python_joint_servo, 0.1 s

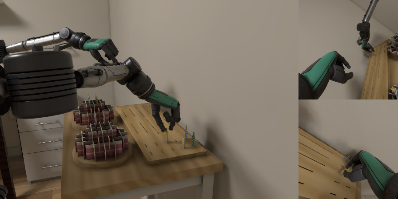R joints 107 17 -100 77 56 -68 75, 667 -1 53, 9 0 -100, 99 -7 9, 2, tips 15 35 125, 16 59 126, 7 44 74, -10 40 66, -21 39 59. L joints 102 88 -78 116 117 -32 -42, 552 255 217, 57 -21 -80, -44 74 -51, 4, tips 15 -33 124, 16 -61 126, 6 -44 74, -10 -40 66, -21 -39 59. Torso joints 179. Base. Camera 399 -671 355, 29 92 -28, 95 -30 -1
right.servo_j([1.866, 0.288, -1.739, 1.351, 0.977, -1.180, 1.309])
right.gripper.move(0.002)
right.move_thumb(0.015, 0.035, 0.125)
right.move_index(0.016, 0.059, 0.126)
right.move_middle(0.007, 0.044, 0.074)
right.move_ring(-0.010, 0.040, 0.066)
right.move_little(-0.021, 0.039, 0.059)
left.servo_j([1.779, 1.533, -1.366, 2.026, 2.038, -0.556, -0.741])
left.gripper.move(0.004)
left.move_thumb(0.015, -0.033, 0.124)
left.move_index(0.016, -0.061, 0.126)
left.move_middle(0.006, -0.044, 0.074)
left.move_ring(-0.010, -0.040, 0.066)
left.move_little(-0.021, -0.039, 0.059)
torso.move(0.179)
base.move(0.000, 0.000, 0.000)

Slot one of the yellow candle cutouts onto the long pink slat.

right.servo_j([1.853, 0.289, -1.745, 1.355, 0.960, -1.172, 1.324])
right.move_thumb(0.015, 0.034, 0.125)
right.move_index(0.016, 0.060, 0.126)
right.move_middle(0.006, 0.044, 0.074)
left.servo_j([1.779, 1.533, -1.366, 2.026, 2.039, -0.555, -0.742])
left.gripper.move(0.005)
left.move_index(0.016, -0.061, 0.125)
